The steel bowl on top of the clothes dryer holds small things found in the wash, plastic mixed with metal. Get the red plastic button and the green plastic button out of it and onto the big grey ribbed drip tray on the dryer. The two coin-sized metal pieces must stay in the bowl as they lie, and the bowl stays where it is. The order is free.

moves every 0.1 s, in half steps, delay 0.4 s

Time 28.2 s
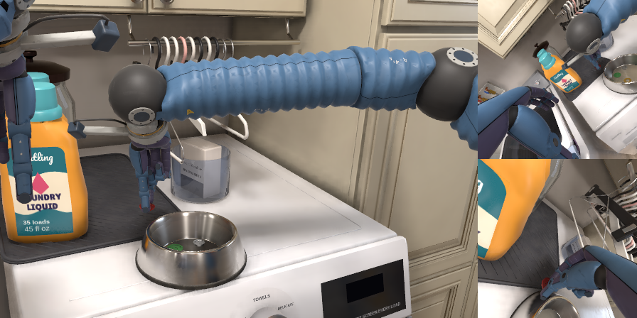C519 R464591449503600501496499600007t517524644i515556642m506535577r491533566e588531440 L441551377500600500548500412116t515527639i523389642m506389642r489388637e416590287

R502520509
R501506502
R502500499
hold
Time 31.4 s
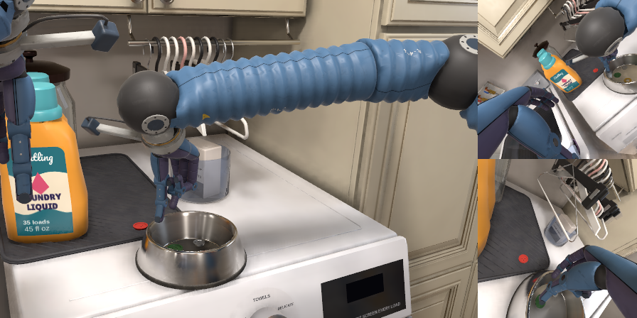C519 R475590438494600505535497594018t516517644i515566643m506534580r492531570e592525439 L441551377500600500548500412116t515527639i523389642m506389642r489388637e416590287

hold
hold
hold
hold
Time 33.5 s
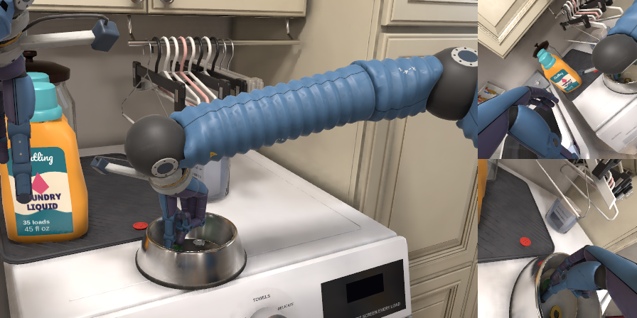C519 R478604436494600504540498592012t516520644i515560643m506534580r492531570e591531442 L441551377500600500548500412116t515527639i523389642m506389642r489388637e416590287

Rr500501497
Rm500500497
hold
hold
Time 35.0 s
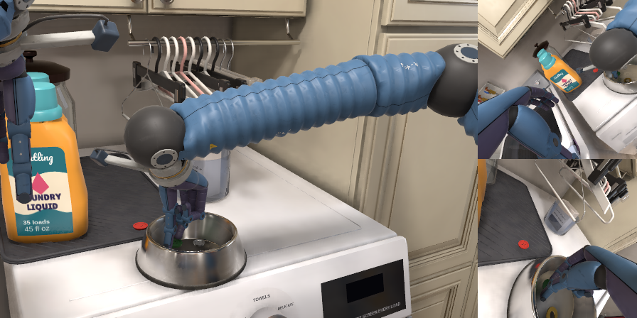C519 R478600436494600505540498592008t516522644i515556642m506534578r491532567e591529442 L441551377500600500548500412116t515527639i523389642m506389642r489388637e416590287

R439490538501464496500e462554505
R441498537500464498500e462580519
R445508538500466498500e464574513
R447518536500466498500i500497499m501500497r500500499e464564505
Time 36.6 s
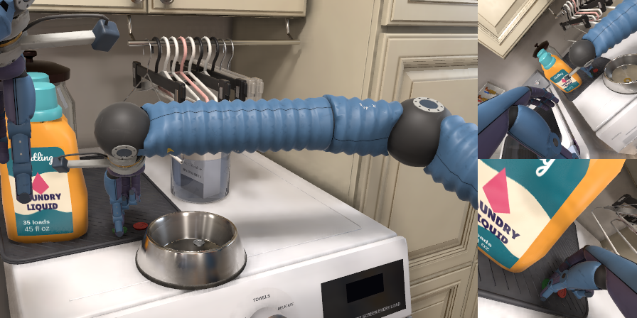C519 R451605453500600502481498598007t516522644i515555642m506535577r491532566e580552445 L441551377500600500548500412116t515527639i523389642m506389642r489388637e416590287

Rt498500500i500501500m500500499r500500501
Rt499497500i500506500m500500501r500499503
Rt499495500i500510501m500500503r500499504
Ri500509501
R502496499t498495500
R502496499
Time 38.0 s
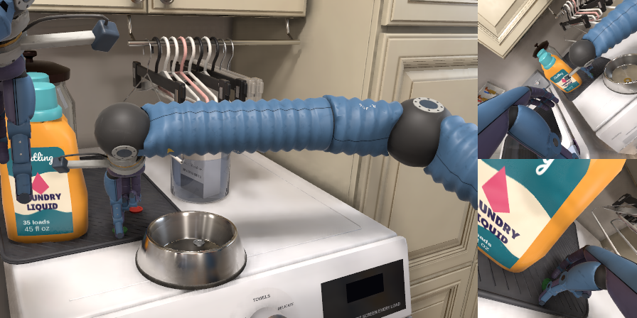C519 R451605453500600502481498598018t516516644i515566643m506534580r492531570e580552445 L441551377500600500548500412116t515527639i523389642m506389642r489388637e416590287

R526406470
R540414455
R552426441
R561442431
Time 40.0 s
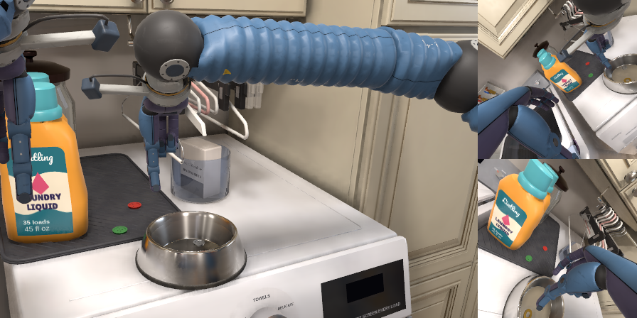C519 R471570429500600502481498598030t516509644i515574643m506534580r492531570e595528443 L441551377500600500548500412116t515527639i523389642m506389642r489388637e416590287

hold
hold
hold
hold
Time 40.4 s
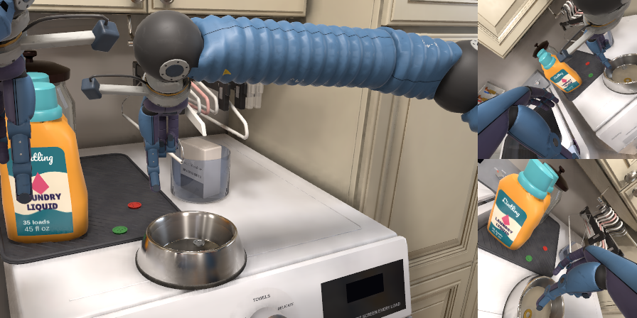C519 R471570429500600502481498598030t516509644i515574643m506534580r492531570e595528443 L441551377500600500548500412116t515527639i523389642m506389642r489388637e416590287

hold
hold
hold
hold
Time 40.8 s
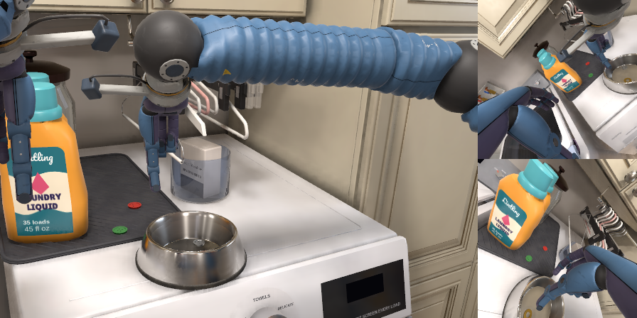C519 R471570429500600502481498598030t516509644i515574643m506534580r492531570e595528443 L441551377500600500548500412116t515527639i523389642m506389642r489388637e416590287

done
